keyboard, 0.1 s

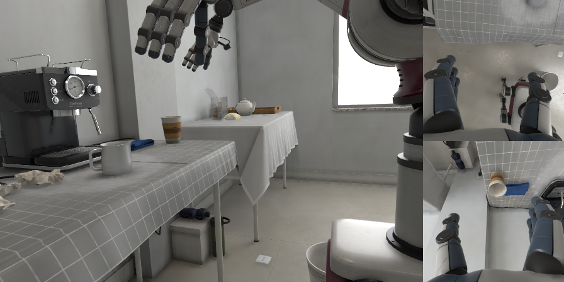R -47 -116 1222, -46 86 22, -39 3 -92, 126, tips 0 -75 145, 23 74 147, 0 74 147, -23 74 147. L -46 -70 502, -30 95 13, 39 0 92, 126, tips 0 76 145, 23 -74 147, 0 -74 147, -23 -74 147. Camera 948, -1 16 99, 100 5 0

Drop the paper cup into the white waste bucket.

R> a1 f10 L> a1 f10
